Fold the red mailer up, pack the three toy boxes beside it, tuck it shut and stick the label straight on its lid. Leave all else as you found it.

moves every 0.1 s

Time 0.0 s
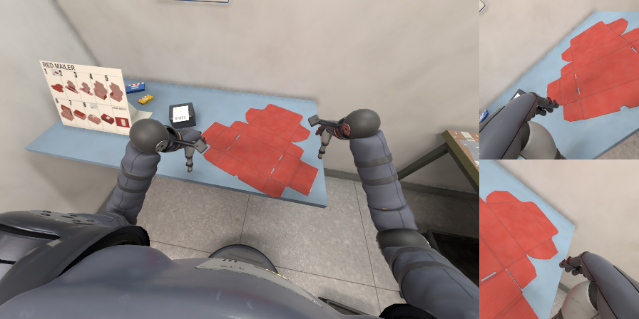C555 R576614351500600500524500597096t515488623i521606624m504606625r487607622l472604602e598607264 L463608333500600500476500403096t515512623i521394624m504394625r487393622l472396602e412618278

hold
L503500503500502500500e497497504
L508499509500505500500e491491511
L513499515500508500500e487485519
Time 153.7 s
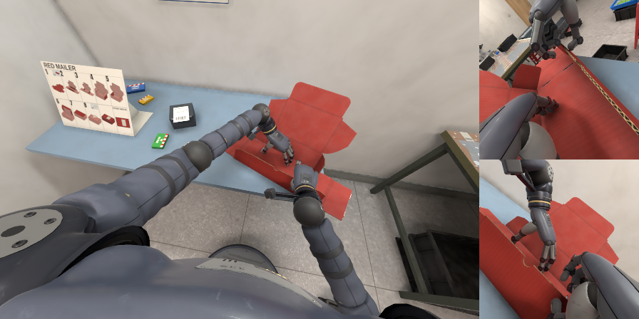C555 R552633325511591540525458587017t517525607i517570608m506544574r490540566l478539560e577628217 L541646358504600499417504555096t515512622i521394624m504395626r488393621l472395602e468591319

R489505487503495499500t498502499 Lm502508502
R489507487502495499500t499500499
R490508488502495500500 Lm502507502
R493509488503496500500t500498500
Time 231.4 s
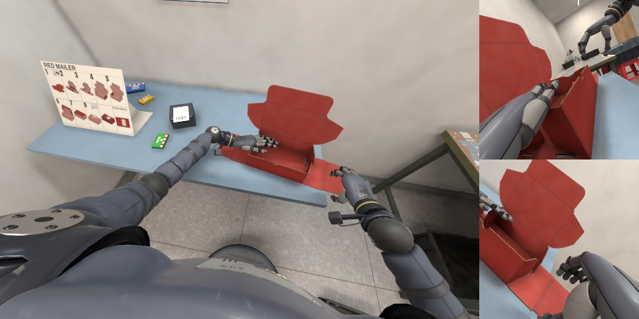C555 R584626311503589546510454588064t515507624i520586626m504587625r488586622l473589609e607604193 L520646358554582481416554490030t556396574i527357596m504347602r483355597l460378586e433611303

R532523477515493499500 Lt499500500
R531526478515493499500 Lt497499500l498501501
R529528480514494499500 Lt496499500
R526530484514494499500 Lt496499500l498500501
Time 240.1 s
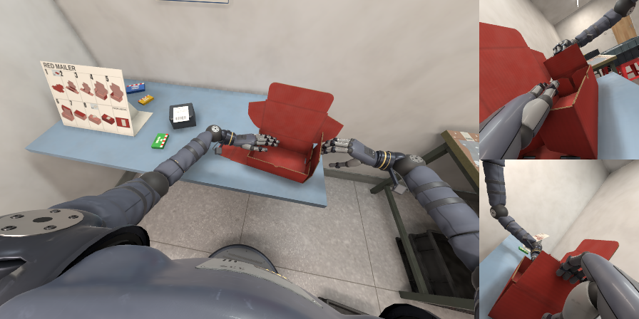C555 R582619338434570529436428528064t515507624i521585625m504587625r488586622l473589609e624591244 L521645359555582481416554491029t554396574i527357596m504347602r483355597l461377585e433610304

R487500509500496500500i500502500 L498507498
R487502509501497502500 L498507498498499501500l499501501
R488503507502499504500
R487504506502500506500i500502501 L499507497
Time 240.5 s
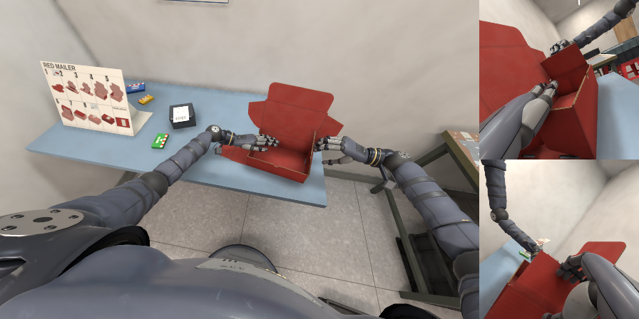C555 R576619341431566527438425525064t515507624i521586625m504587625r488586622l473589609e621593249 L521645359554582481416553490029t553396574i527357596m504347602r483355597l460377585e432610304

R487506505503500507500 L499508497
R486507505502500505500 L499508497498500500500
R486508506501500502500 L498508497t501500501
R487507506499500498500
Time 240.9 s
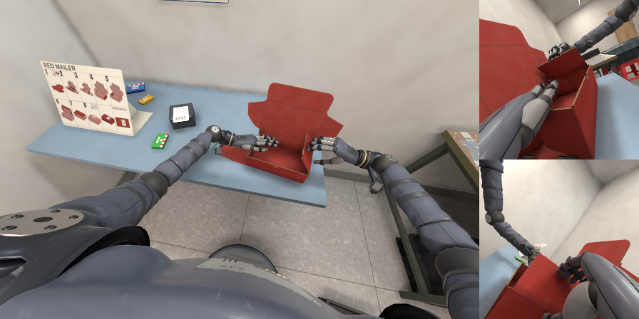C555 R571622343427561529443421522065t515507624i521586626m504587625r488586622l473589609e617597251 L520645358554582480416553489029t554396574i527357596m504347602r483355597l460377585e432610304

R490506505498500495500 Lt500500501l500501501
R494504504497500492500i500501499 Lt501501500
R496503503496500491500 Lt502501500
R497502502496500492500i500499499
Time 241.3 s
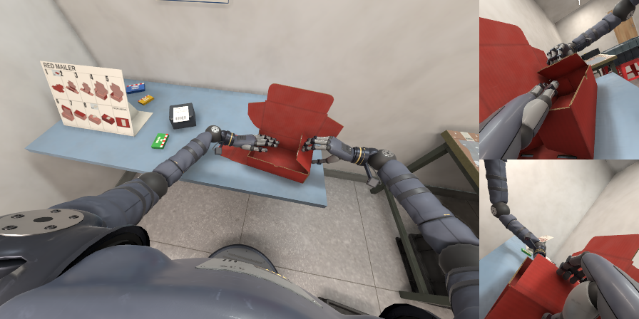C555 R568623344434570526435429526065t515507624i521587625m504587625r488586622l473589609e618595252 L520645358554582480416553489029t554396574i527357596m504347602r483355597l460378585e432611304

R497501501497500494500i500499500m500499501
R499501501499500496500 Lt502501500l499500500
hold
hold
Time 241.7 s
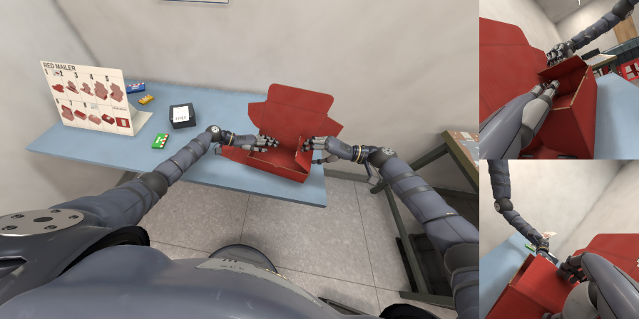C555 R568624344437574525431432527065t515507624i521587625m504587626r488586622l473589609e620593252 L520645358554582480416553489029t555396574i527357596m504347602r483355597l460377585e432611304

R499501501499500499500 Lt501500500
Rm500498500 Lt502501500
Lt500501500
R500501501 Lt500501500
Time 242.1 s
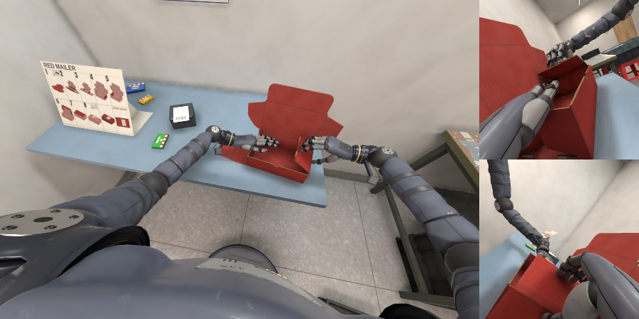C555 R568624344438574524431433527065t515507624i521586625m504587626r488586622l473589609e620593252 L520645358554582480416553489029t555396574i527357596m504347602r483355597l460377585e432611304

Lt499500500
R499503501499501498500 Lt501500500
R498504502498501496500
R498505503498500494500 Lt500499500
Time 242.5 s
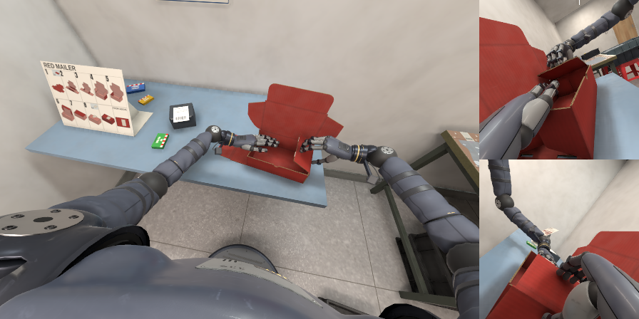C555 R568625344440577524429436529065t515507624i521586625m504587626r488586622l473589609e620593252 L520645358554582480416553489029t555396574i527357596m504347602r483355597l460377585e432611304

R499506503497500493500
R499506503497500492500 Lt497499500l500501501
R498506502497500492500 Lt499500500
R498505502496501492500m500497499 Lt500501500
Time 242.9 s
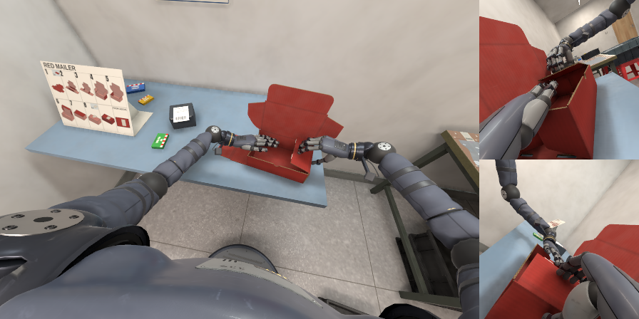C555 R567627345449584520422445531065t515507624i521586625m504587626r488586622l473589609e621590254 L520645358554582480416553489028t552395574i527357596m504347602r483355597l460377585e432611303

R498505502496501492500 Ll499501501
R498505502497500492500 Lt503501500
R498506501497500492500 Lt503501501l499501501
R499506501497500494500 Lt502501501
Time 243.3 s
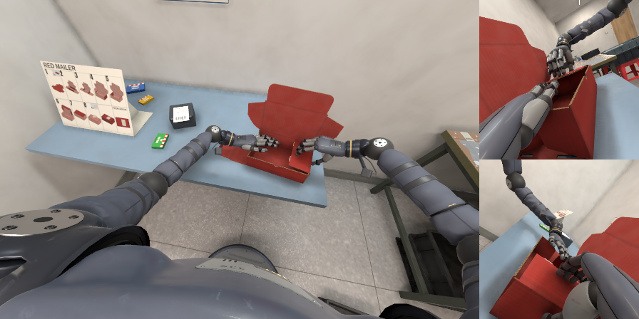C555 R567629345459590517417456534064t515507624i521586625m504586625r488586622l473589609e622587256 L521645358554582480416553489029t554396574i527357596m504347602r483355597l460378585e432611304

R499506501498500497500 Lt499500500
R499507501499500498500m500498501 Lt498500500
R499507501499500498500m500499501 Lt497499499
R499505501 Lt497499500
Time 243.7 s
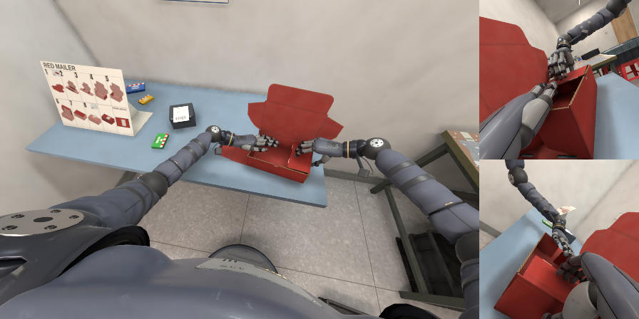C555 R567632345462591515416459534064t515507624i521586625m504585625r488586622l473589609e622587257 L520645358554582480416553489028t551395574i527357596m504347602r483355597l460378585e432611304

hold
R500502501 Lt499499500
hold
Rm500501500
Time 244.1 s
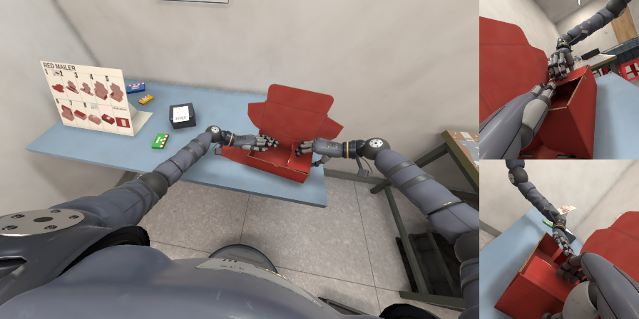C555 R567632345462591515416459534064t515507624i521586625m504585625r488586622l473589609e622587257 L520645358554582480416553489027t549394574i527357596m504347602r483355597l460378585e432611303

Lt501501500
Lt503502500
hold
Lt502501501
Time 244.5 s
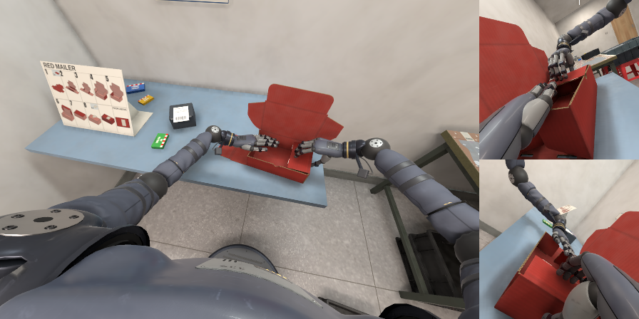C555 R567632345462591515416459534064t515507624i521586625m504586625r488586622l473589609e622587257 L520645358554582480416553489028t550395574i527357596m504347602r483355597l460378585e432611303

Ll500500501
hold
R500501501499500498500t500506500i500495500r500495500l500496500 Lt498499500
R500502501498500494500 Ll499501501
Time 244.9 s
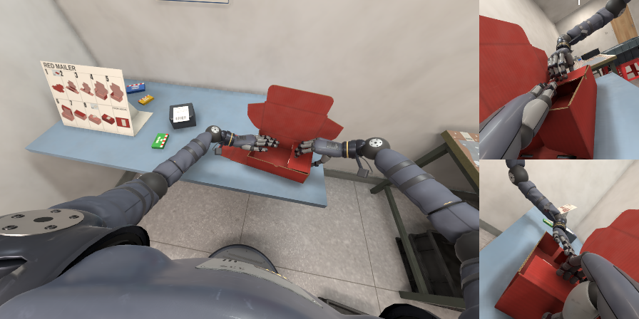C555 R567632345464592515415461535061t515510624i521585625m504586625r488584622l473586610e622587257 L520645358554582480416553490028t550394574i527357596m504347602r483355597l461376584e432611304

R500503501496500491500i500495500l500496500e500494505
R501505501495500490500i500499500m500499500r500497500l500497500 Lt500500499
R501504501497500491500t500505500i500497500m500498500 Lt501501500l499502502
Ll499501501
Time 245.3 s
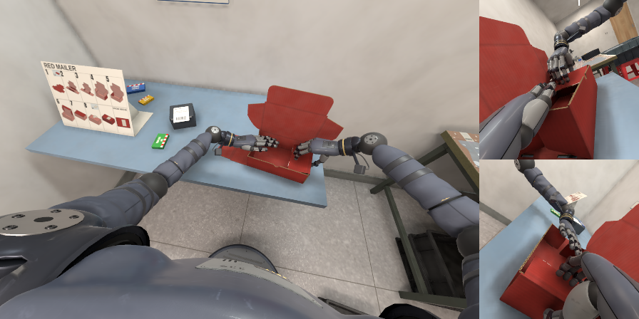C555 R567634345476597510411474536056t515514624i521584625m504586625r488580622l473583609e622584259 L521645358554582481416553490027t549394574i527357596m504347602r483355597l461377585e432611303

R501501501499500499500t500506500i500495500m500496500r500498500l500497500 Lt501500500l499502501
Ri500495500m500496500r500497500 Ll498500500
Ri500494500m500495500l500497500 Lt500499500
Rt500505500r500497500l500498500
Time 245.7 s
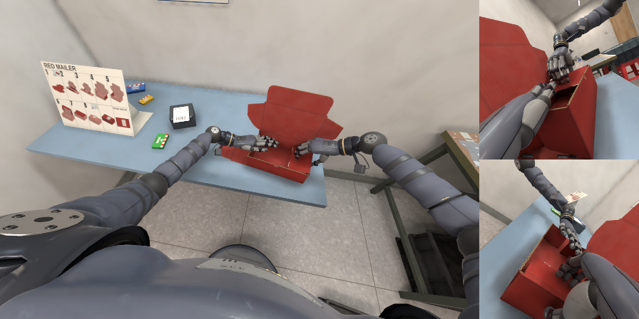C555 R568634345476597510411474536051t515516624i521581626m504583625r488578622l473580609e622584260 L521645358554582481416553490027t550394574i527357596m504347602r483355597l460376585e432611303

R500502501500500498500t500506499l500498500 Lt501501501l499500500
R500505501499500496500i500496499m500497499r500497500l500498500 Lt502502501l499501500
R501507500498500495500t500506499i500495499m500496499l500498500 Ll499502501
R501507500497500495500r500498499l500498500 Lt503502500l500501500
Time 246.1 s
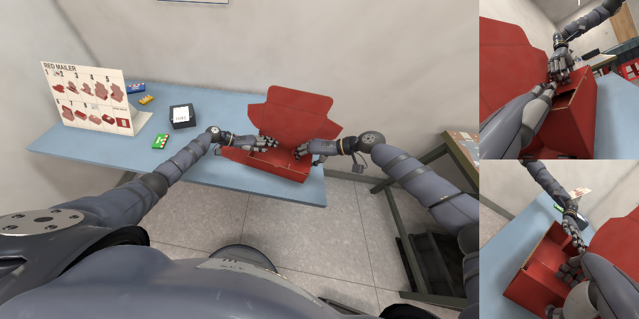C555 R568635345481598508409480537045t515519624i521579625m504580625r488576622l473577609e622583260 L521645358554582481416553490028t551395575i527357596m504347602r483355597l460377585e432611303

R501506501497500496500t500505500i500496500r500498499l500498500 Lt501500500l499502501
Ri500496500m500498500r500498499 Lt500499500l499502500
Ri500496500l500498500 Ll499501499
Rt500504499i500495500m500497500r500499500 Ll499500498
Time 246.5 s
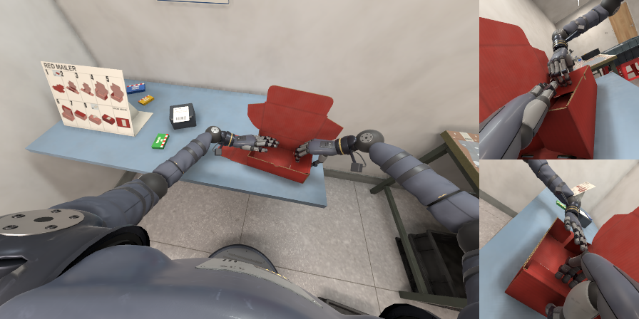C555 R568636345484598507409483537043t515521624i521577625m504579625r488575621l473575609e622582262 L521645358554582481416554490028t552395575i527357596m504347602r483355597l460378586e432611303

Rl500498500 Lt499500499l499499497
Rt501505499 Ll499498496
R500503500500500499500 Lt500501500l499498495
R501504500499500497500 Lt503502500l499498495
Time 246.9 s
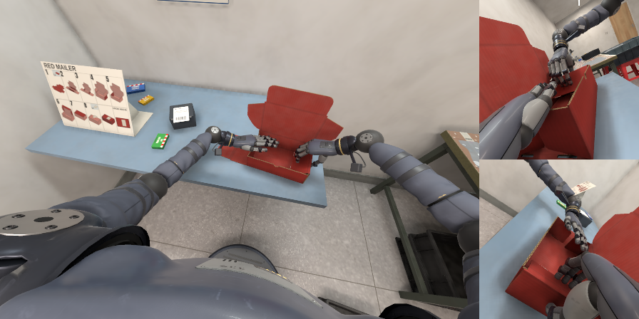C555 R568636345485599507409484537040t515522624i521576625m504577625r488575621l473574609e622582261 L520645358554582481416553490028t551395574i527357596m504347602r483355597l460376584e432611303

R501506500498500495500 Ll499498495
R501506501497500494500i499495499m500498500l500499500 Ll499498495
R501505501497500495500t500503500 Lt503501501l499498494
Rm500498500 Lt504501501
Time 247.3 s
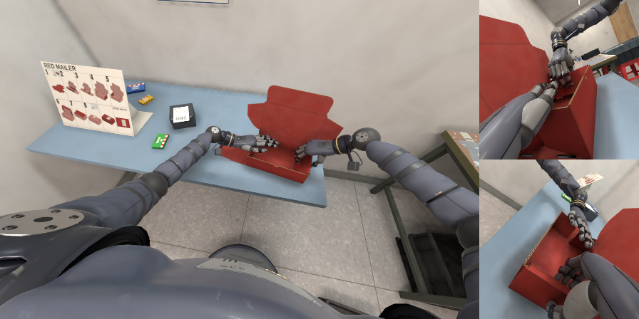C555 R569638344492600503408491538036t516524623i521574625m504576625r488575621l473573609e621581263 L520646358554582480416553489029t553396574i527357596m504347602r483355597l460373580e432611303

Ri500497500m500498500l500499500 Lt498499500l499498494
Rt500503500i500497500 Lt499500500l500501502
Rm500498500l500498500 Lt498499499l501503506
Rt499503500i500496500
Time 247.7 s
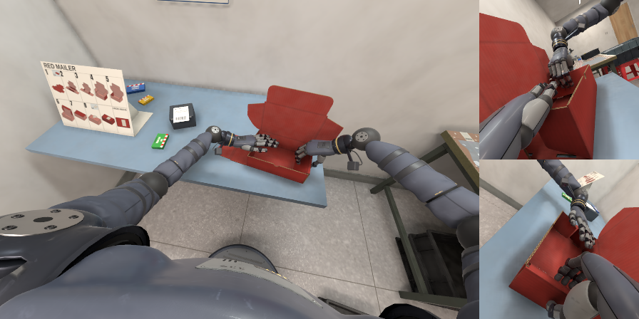C555 R569638344492600503408492538034t516525624i521573625m504574625r488575621l473572609e621581263 L520646358554582479416552489028t552395574i527357596m504347602r483355597l460375581e432611304

R501502500t499504499m500498500
R502503500499500498500l500499500
R502504500499500497500i500496500m500498500l500499500 Ll500500501
R502505500499500497500m500498500 Ll500501501
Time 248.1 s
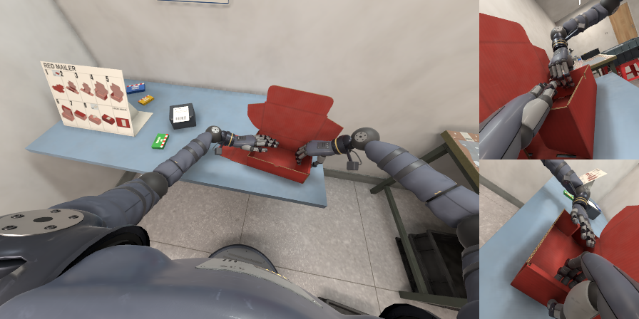C555 R570639344495600502408494538030t515527623i521571625m504573625r488575621l473570609e621581264 L520646358554582479416552489028t552395573i527357596m504347602r483355597l460375583e432611304

R502504500499500497500t500502500l500499500 Lt500500501l500502503
R502503500t500502500i500497499m500498500l500498500 Ll500503504
Rt501503500 Lt499500501
Lt500501500
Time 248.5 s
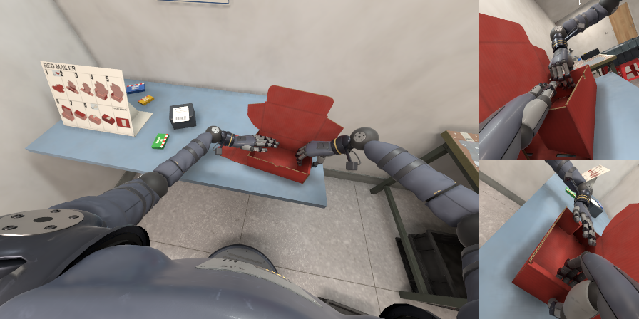C555 R570639344497600501407497538026t515529623i521570625m504571625r488575621l473569609e621580264 L521646358554582479416553489028t551395574i527357596m504347602r483355597l460378587e432611303

Ri500497500 Lt499500500
Rm500498500l500499500 Lt499499500l500499499
Ri500496500 Lt499499500l500499498
Rt500502500
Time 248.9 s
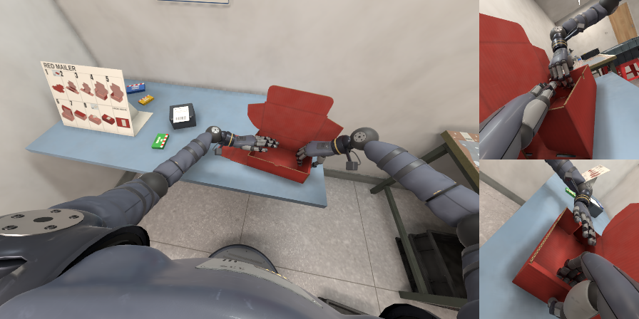C555 R570639344497600501407497538025t515530623i521569625m504570625r488575621l472568610e621580264 L520646358554582480416553489027t550394574i527357596m504347602r483355597l460378586e432611303

Rl500499500 Lt500501500l500501501
Rt500503500 Lt502501500
Ri500497500m500498500l500499500 Lt503502500l500499498
Ri500496500l500499500 Lt502501500l500498497
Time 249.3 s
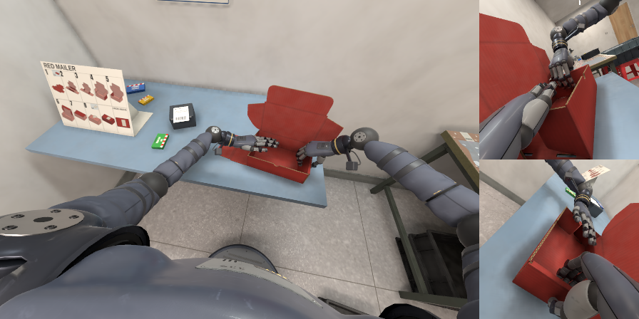C555 R570639344497600501407497538024t515530624i521568625m504569625r488575621l472567610e621580264 L520646358554582479416553489028t550395574i527357596m504347602r483355597l461380589e432611303

Rt500503499l500498500 Lt501500500
Rt500504499i499496499m500498499 Ll499497496
Rm500498499l500498500 Lt499500500l499497495
Lt499500500l499497495
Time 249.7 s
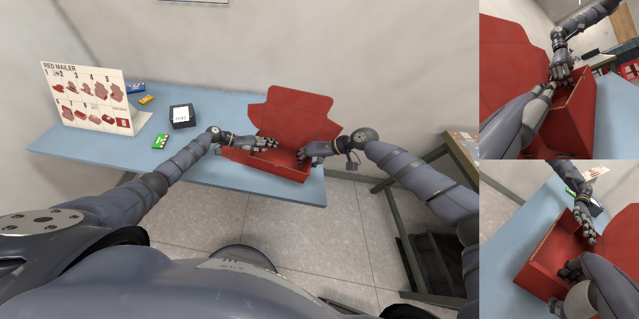C555 R570639344497600501407497538022t515531623i521567625m504568625r488575621l472565610e621580264 L520646358554582479416553489028t549394574i527357596m504347602r483355597l461379588e432611303

Ll499497495
Rm500499500 Lt500500501l499497494
Rt500507498i500495499m500498500r500499500 Ll499496493
Rt501514496i500491498m500496499r500498500 Ll499496492
R501501501499500499500t502519494i500489497m500495499 Ll499496492
R501502500499500498500r500498500 Lt502501500l499496492
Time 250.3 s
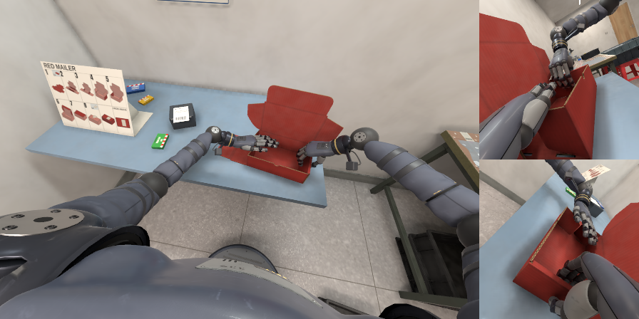C555 R571639344497600501407497538019t515533623i521566625m504567625r488573621l472564610e621580264 L520646358554582479416553489027t549394575i527357596m504347602r483355597l459375581e432611303

Rt502518494i500488497m500494499r500498500 Lt503501500l500499499
R500503500499500498500m500494498r500498500l500499500 Ll501502504
Rr500498500 Lt504502500
Rr500498500 Ll501502504
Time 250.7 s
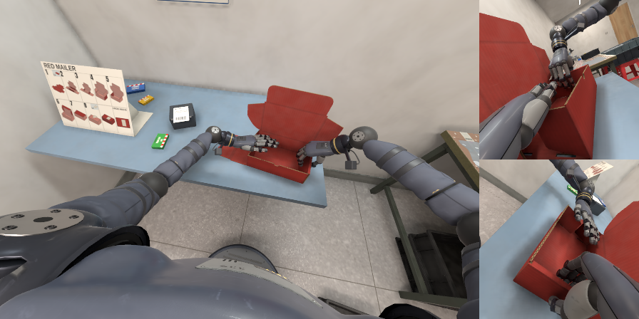C555 R571640344500600500407500538019t515533623i521566625m504567625r488571621l472564609e621580265 L520646358554582479416552489028t551395575i527357596m504347602r483355597l460375582e432611303

Ll500501502
Lt502500500l500502503
Rr500498500 Lt502500500
Lt500500499
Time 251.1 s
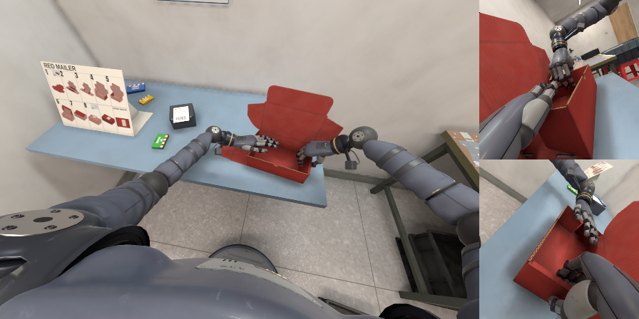C555 R571639344500600500407500538019t515533623i521566625m504567625r488569621l472564610e621580265 L520646358554582479416552489029t553396574i527357596m504347602r483355597l460377585e432611304

Lt497499499
Rr500498500
hold
Rt502523491i499486496m501493498r500497500 Lt499499500
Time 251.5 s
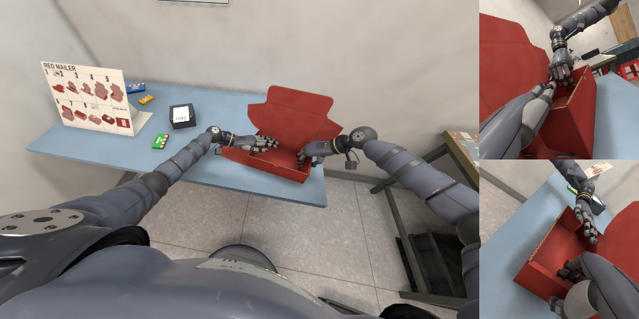C555 R571639344500600500407500538019t515533623i521566625m504567625r488567621l472563610e621580265 L520646358554582479416552489028t550394573i527357596m504347602r483355597l460377585e432611304

R502502499500500502500t503531486i499482494m501491497r500496499
R502502499501500504500t504532485i499481493 Lt499500501
R502501499502500505500t504532485i499480493m500490497r500496499l500499500
R502501499502500505500 Lt501501501
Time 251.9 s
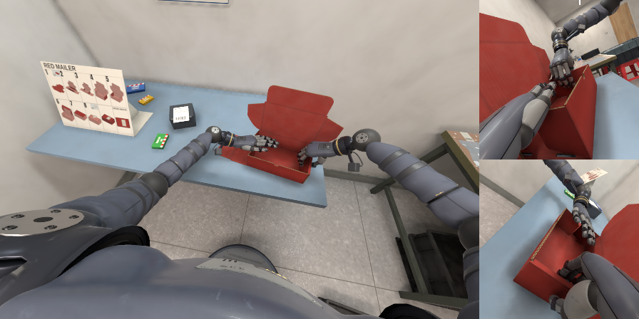C555 R571639343494600503407493537016t515535623i521565625m504566625r487566621l472564610e622581263 L520646358554582479416553489027t549394574i527357596m504347602r483355597l460377585e432611303

Rl500497499 Lt501501501
Rr501496499
hold
Lt501500500
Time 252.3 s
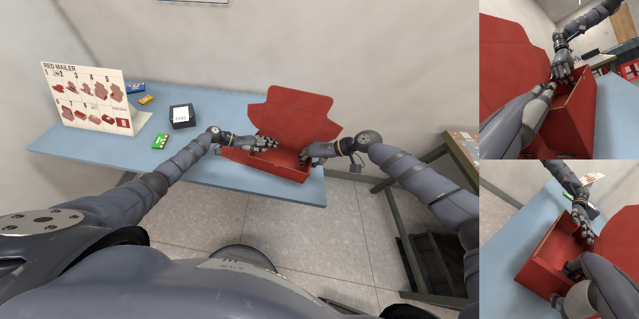C555 R571640343492600503408492537010t515538622i521562624m504563624r488563621l472562609e622581262 L520646358554582479416552489028t549394575i527357596m504347602r483355597l460377585e432611303

Rt503528486r500497499l501498500
hold
Lt502501500
Rt504529486i499483494m500493498l500497499 Lt503502500
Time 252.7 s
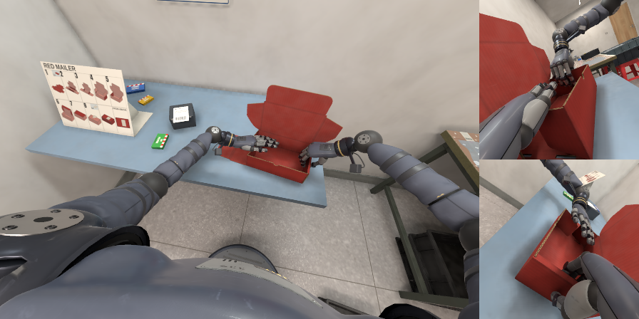C555 R572640343493600503408492537004t515541621i521559624m504560623r488562620l473562609e622581262 L520646358554582479416553489028t551395574i527357596m504347602r483355597l460377585e432611303

Rm500493498r500498500
Lt503501500
hold
Rr500497499
R498500502500500499500 Lt500500499
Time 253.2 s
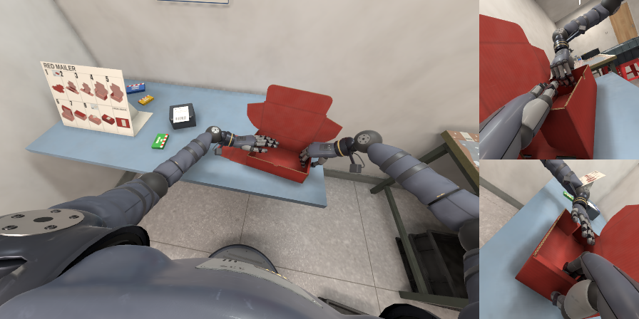C555 R571640343493600503408492537004t515541622i521559624m504560624r488561620l472561609e622581262 L520646358554582479416552489029t553396574i527357596m504347602r483355597l460377585e432611303

R498500502499500497500 Lt498499500
R498501501498500496500
R498502501498500496500
R498503501499500496500
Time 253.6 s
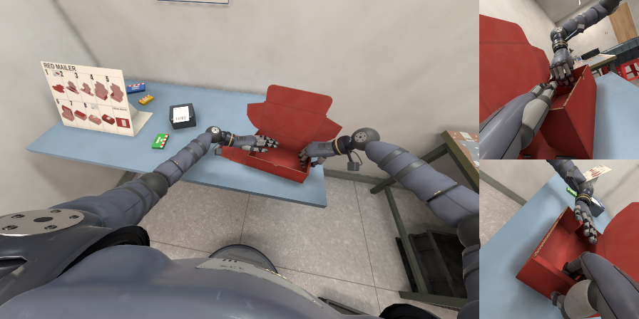C555 R571640343498600501407498537004t515541622i521559624m504560624r488560620l472560609e621580264 L520646358554582480416553489028t551395574i527357596m504347602r483355597l460377585e432611303

R498504501499501496500 Lt499500500l501500500
R498505501498501496500
R498506501498500496500
Lt502501500
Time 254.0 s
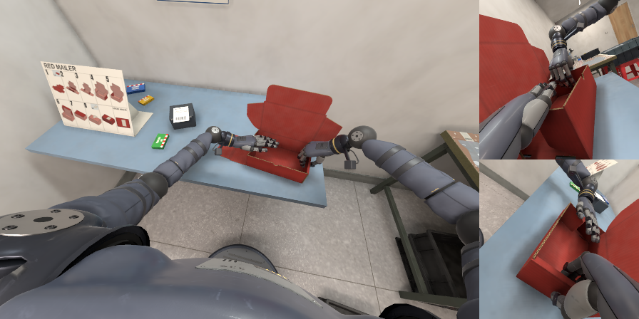C555 R571640344503600499407503537004t515540622i521559624m504560624r488560620l473560608e621579266 L520646358554582479416553489027t549394574i527357596m504347602r483355597l461377585e432611304

hold
Ll499500500
Lt501500500
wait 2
R499507501499500499500
R499508501498500498500
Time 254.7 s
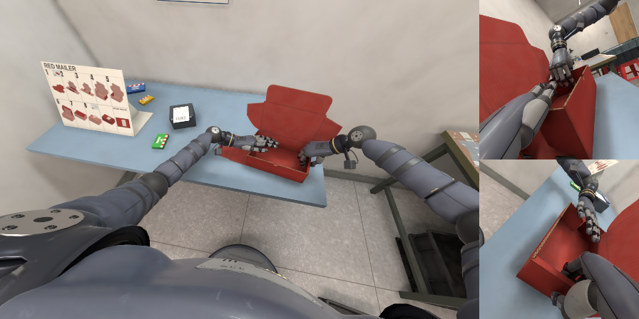C555 R571640344504600499407504537004t515540622i521559624m504560624r488560620l473560608e621579266 L520646358554582479416553489028t551394574i527357596m504347602r483355597l460377585e432611304

R499509501498500497500 Lt501501500
R500510501498500496500
R500511501498500496500 Lt501501501
R500511501498500497500 Lt501500501
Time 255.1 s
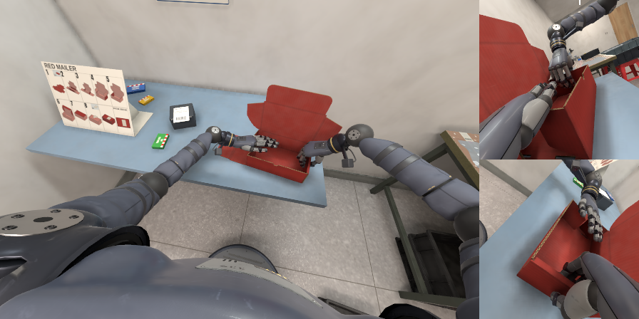C555 R571640344508600498407508537004t515540622i521558624m504559623r488560620l473559608e620579268 L520646358554582479416552489028t550395574i527357596m504347602r483355597l460377585e433611304

R500512500498500497500
R500513500498501497500
Lt500501500
R501513500498500498500 Lt498500500
